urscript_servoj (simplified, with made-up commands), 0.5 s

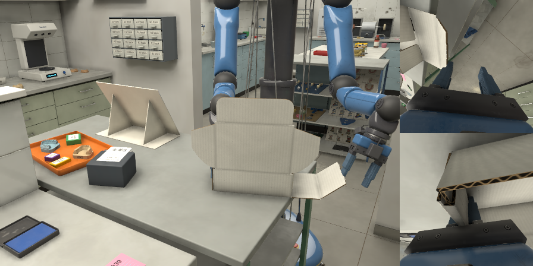R joints -10 20 77 -3 -73 6, 638 -124 24, 41 2 -91, -8 100 -1, 13. L joints 17 20 79 23 -90 -8, 591 282 40, 26 -34 -91, -8 93 -37, 60. Torso joints 792. Base. Camera 1575 103 526, -90 -27 -35, -28 96 -2
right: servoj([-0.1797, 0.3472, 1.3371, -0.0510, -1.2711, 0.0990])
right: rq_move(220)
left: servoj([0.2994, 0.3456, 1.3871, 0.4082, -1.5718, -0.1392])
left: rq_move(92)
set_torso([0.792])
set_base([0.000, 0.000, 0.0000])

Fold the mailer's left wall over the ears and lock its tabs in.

right: servoj([-0.1883, 0.3482, 1.3089, -0.0751, -1.2452, 0.1057])
right: rq_move(255)
left: servoj([0.3262, 0.2387, 1.5094, 0.8253, -1.4701, -0.0456])
left: rq_move(91)
set_base([0.000, 0.000, -0.0004])
